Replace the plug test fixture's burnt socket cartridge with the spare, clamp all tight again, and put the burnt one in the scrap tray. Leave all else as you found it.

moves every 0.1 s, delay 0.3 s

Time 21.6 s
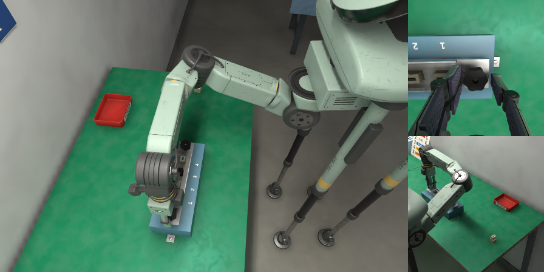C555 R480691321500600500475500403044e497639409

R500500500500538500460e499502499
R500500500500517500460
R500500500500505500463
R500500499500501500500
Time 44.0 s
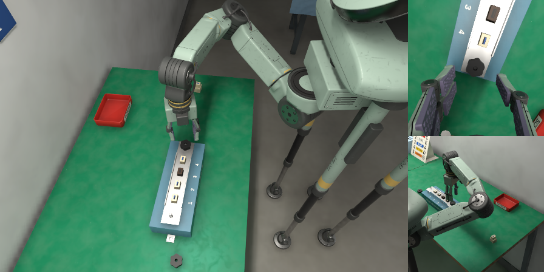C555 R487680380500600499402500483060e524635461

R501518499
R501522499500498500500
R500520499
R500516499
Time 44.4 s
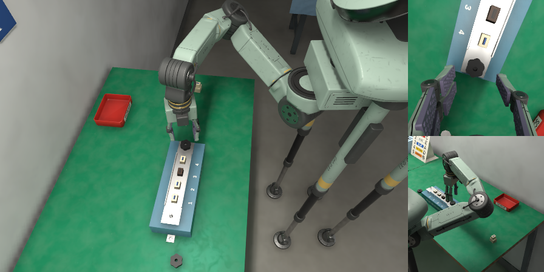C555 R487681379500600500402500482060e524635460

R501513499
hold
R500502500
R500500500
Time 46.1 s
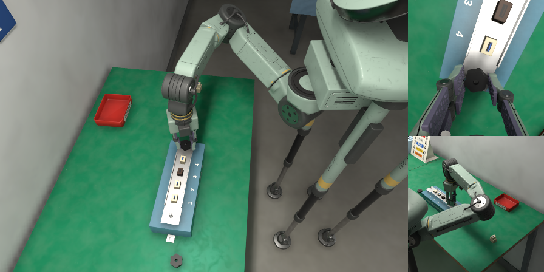C555 R488691379500600500402500480033e523639462

R499500499500438500500e493514499
R499500499500439500500e498504499
R499500499500438500500e500497499
R499500499500438500500e498502499
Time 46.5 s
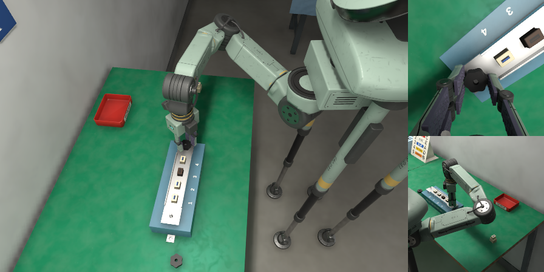C555 R488691379500600500428500431033e519647462

R499500498500439500500e499499499
R499500498500438500500e500499498
R499500498500437500500e500499499
R499500498499438500500e501497500
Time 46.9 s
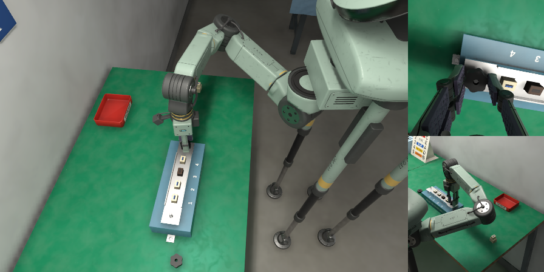C555 R488691379500600500517500401033e519648462

R499500497499437500500e499501500
R499499497499437500500e500500500
R500499497499439500500e498503500
R500499497499438500500e500498500
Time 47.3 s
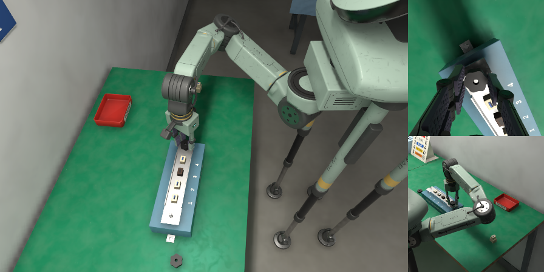C555 R488691379501600501581500441033e519647462

R500500497499439499500e500499500
R500500497499439499500e500499499
R501500497499439499500e498503499
R501500497500438499500e499502499
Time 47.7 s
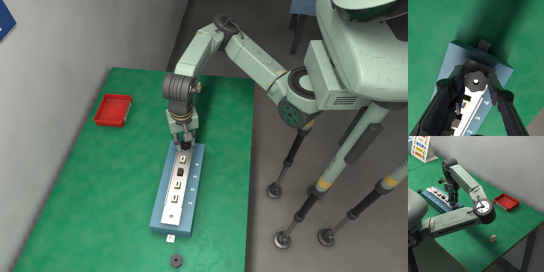C555 R488691379500600501596500526033e519648462

R501500498500437499500e500498499
R501500498500437499500e499500499
R501500498500439499500e500496499
R501500498500439499500e498503499
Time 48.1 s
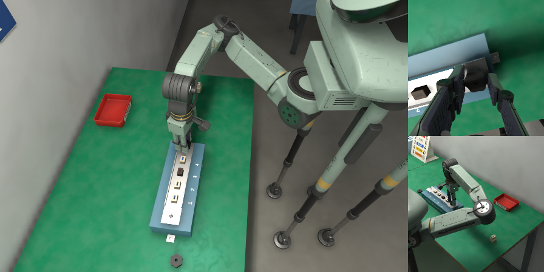C555 R487691379499600501531500595033e519648462

R501500498500442499500e494512498
R501500499500463500500e493513498
R501500499500486500500e497505499
hold
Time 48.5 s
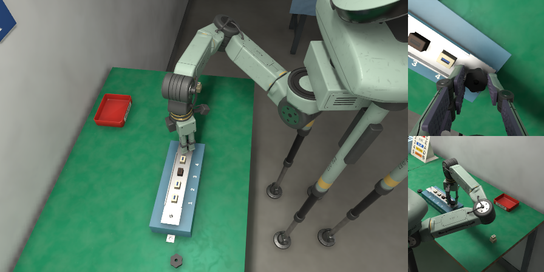C555 R488691379500600500446500584033e519648462

hold
R501500499500502500514
R500500499500507500511
R500501500500526500500
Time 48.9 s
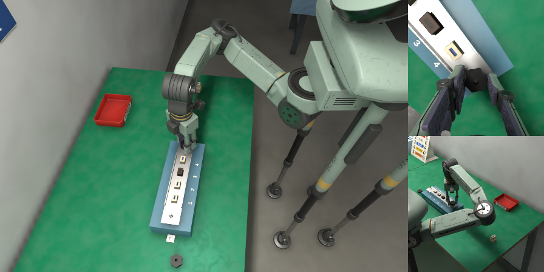C555 R488691379500600500429499570033e517651461

R500501500500547500500
R500501500500558500500
R500500500499560500500e513473500
R500500501499561500500e511479500
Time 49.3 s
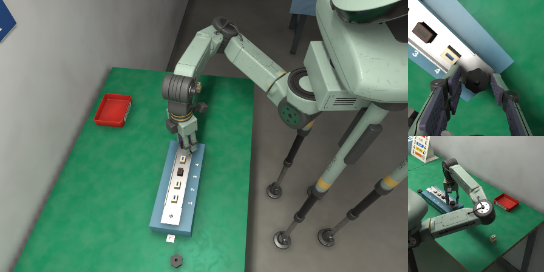C555 R488691378500600500441499581044e518649461

R500499501500561500500e506489500
R500500500500560500500e500500500
R500500499500561500500e501498500
R500500499500561500500e499501500
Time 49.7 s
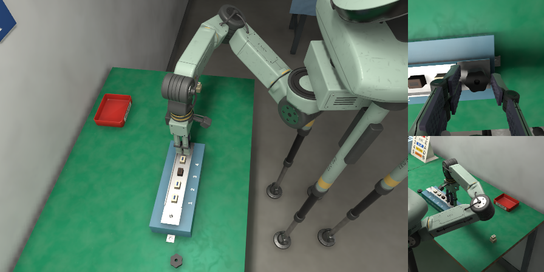C555 R488691379500600500532500595044e523640461

R500500500500561500500e500499500
R500500500500560501500e500500500
R500500500500561501500e498505501
R500500500500561500500e500502500
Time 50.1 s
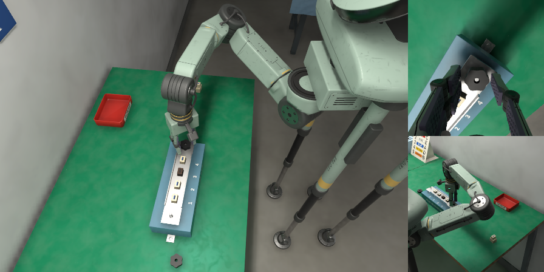C555 R488691379500600500593499537044e523639461

R500500500500561500500e500501500
R500499500500560500500e500500500
R500499500500559500500e500499500
R500500500500561500500e500501500
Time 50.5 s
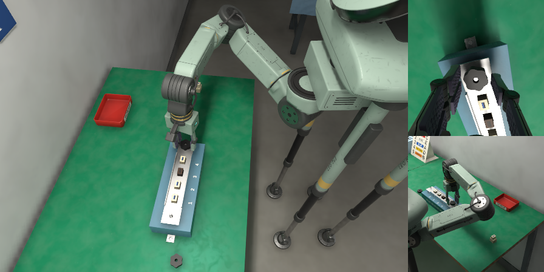C555 R488691379500600500592500462044e523640461

R501501500500561500500e501498500
R500500500500560500500e500500501
R500500500500560500500e501498500
R500500500500560500500e500500500
